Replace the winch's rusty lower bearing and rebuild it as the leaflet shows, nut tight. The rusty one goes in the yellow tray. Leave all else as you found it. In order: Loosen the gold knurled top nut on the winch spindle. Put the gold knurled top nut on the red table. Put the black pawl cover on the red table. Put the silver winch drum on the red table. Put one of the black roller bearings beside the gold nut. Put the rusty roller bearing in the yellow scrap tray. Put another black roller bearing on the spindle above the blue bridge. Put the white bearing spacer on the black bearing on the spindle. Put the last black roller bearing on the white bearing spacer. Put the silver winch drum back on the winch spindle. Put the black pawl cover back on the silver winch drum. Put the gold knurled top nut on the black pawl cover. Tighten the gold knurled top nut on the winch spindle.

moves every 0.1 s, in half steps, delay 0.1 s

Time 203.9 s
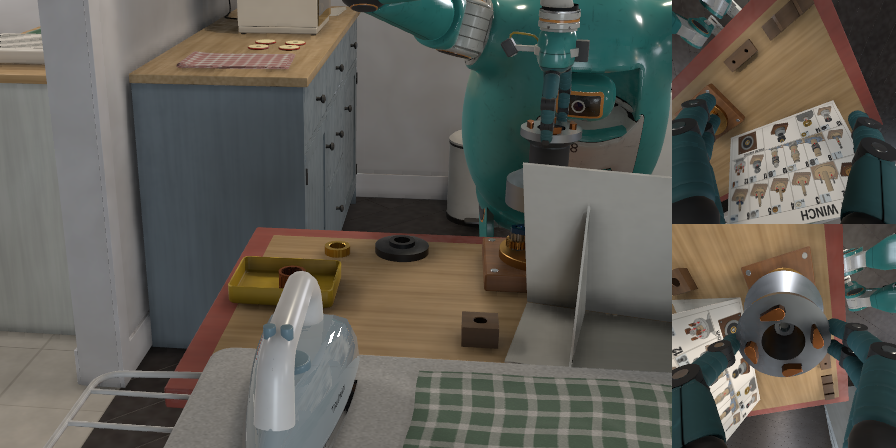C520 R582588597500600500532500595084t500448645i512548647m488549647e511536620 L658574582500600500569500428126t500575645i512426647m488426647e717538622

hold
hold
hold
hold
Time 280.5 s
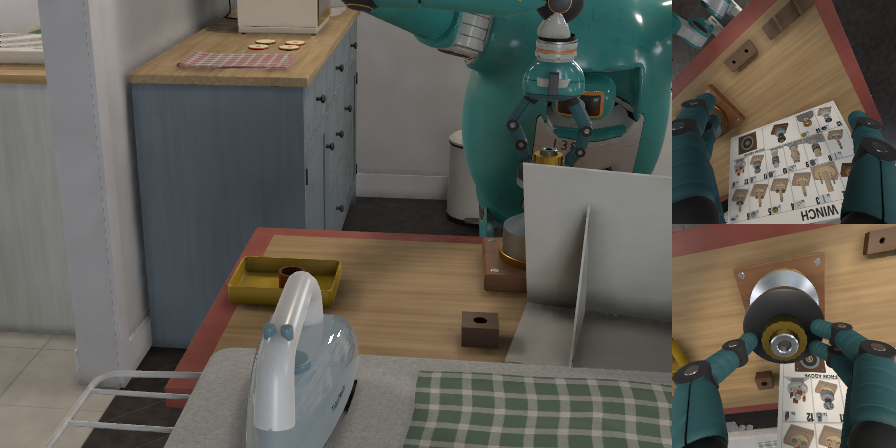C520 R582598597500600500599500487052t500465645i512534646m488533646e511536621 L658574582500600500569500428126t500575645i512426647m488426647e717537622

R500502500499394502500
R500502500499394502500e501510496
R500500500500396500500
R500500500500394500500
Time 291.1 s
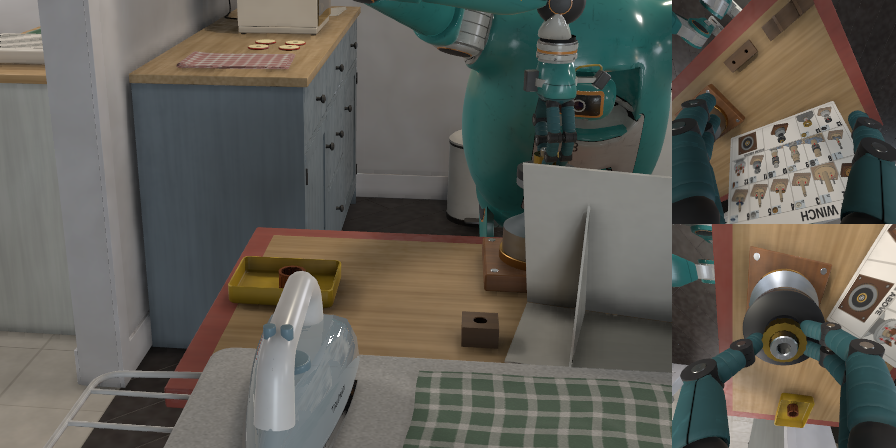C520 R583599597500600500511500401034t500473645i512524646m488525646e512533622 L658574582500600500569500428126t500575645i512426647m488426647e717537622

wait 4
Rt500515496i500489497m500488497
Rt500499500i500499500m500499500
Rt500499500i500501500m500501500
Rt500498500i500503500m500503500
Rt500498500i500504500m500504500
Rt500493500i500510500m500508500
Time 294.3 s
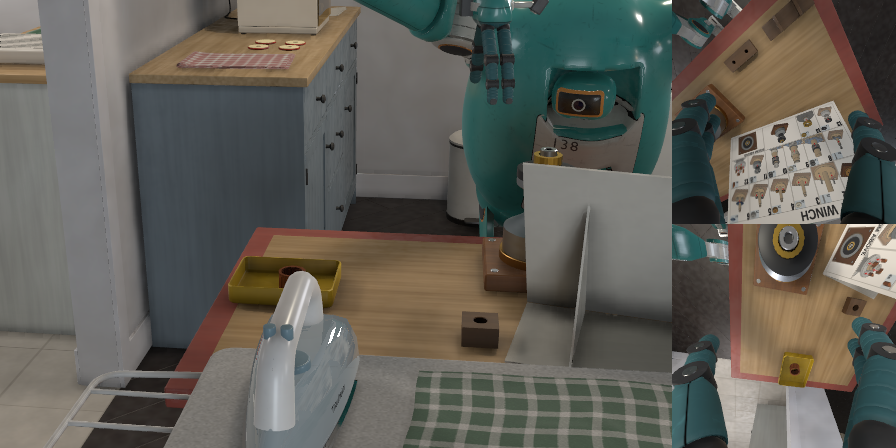C520 R555571598501600499510499401126t500425646i512574647m488574647e496529641 L658574582500600500569500428126t500575645i512426647m488426647e717537623

R438496498
R438496498
R436496496
R436496496
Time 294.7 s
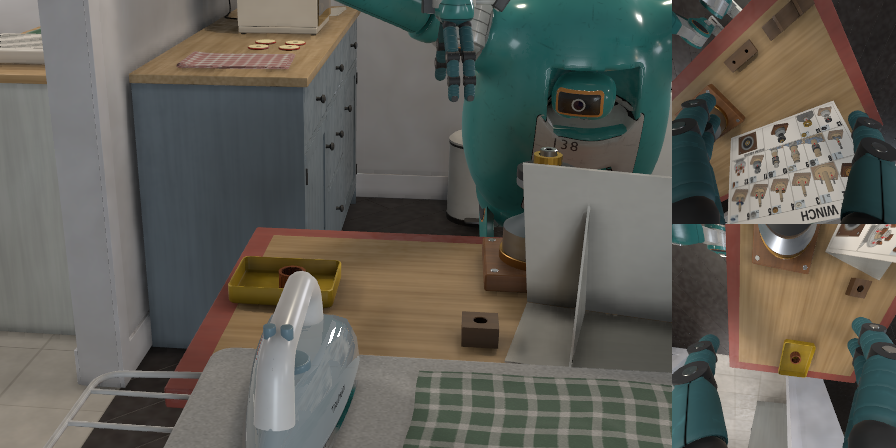C520 R542570597501600500510499401126t500425646i512574647m488574647e490532648 L658574582500600500569500428126t500575645i512426647m488426647e717537623

R450496499
R463496501
R480498501
hold
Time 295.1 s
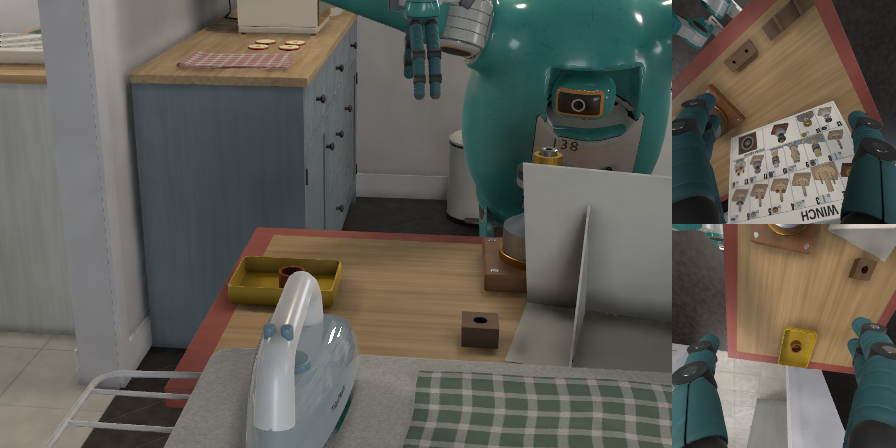C520 R530569597501600500510500401126t500425646i512574647m488574647e487534654 L658574582500600500569500428126t500575645i512426647m488426647e717537623

hold
hold
hold
hold
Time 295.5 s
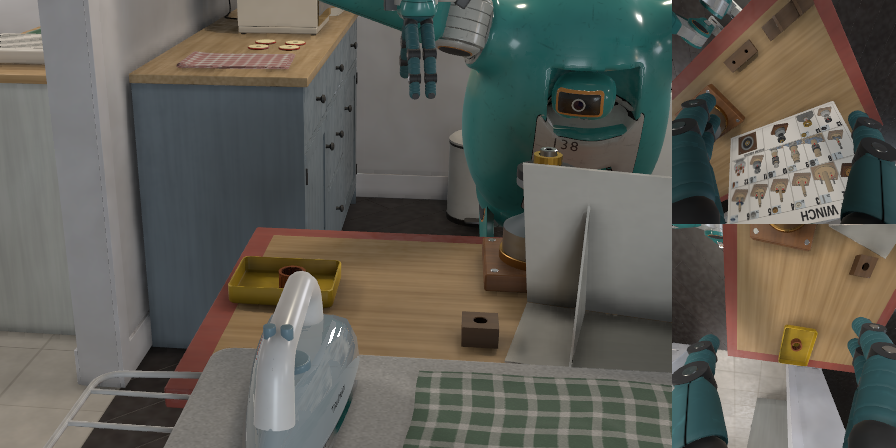C520 R529569597501600500510500400126t500425646i512574647m488574647e487534654 L658574582500600500570500428126t500575645i512426647m488426647e717537623

hold
hold
hold
hold
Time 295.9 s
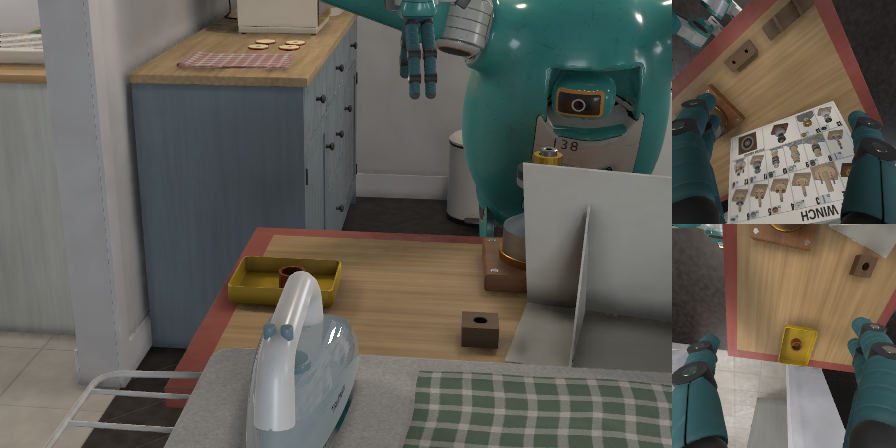C520 R529569597500600500510500401126t500425646i512574647m488574647e487534654 L658574582500600500569500428126t500575645i512426647m488426647e717537622

done
